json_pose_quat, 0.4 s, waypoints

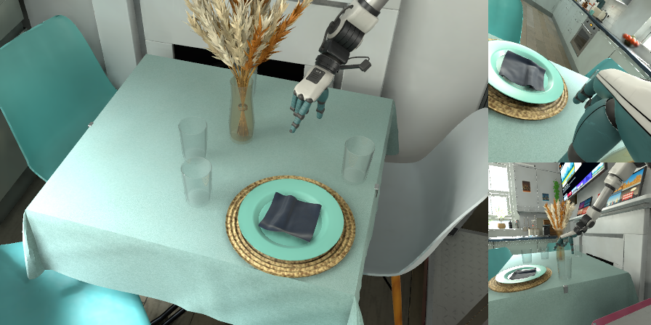R 863 136 120, 9 19 -98, 44 87 22, 72, tips 15 -13 123, 15 106 124, 6 44 74, -10 40 66. Camera 732 1226 1046, 19 -69 -70, -96 -26 0
{"arm": {"position": [0.863, 0.136, 0.120], "rotation": [0.024, 0.232, 0.967, 0.106], "gripper": 0.072, "thumb": [0.015, -0.013, 0.123], "index": [0.015, 0.106, 0.124], "middle": [0.006, 0.044, 0.074], "ring": [-0.010, 0.040, 0.066]}}

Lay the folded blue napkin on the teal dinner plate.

{"arm": {"position": [0.849, 0.119, 0.136], "rotation": [0.018, 0.243, 0.966, 0.085], "middle": [0.006, 0.044, 0.075]}}
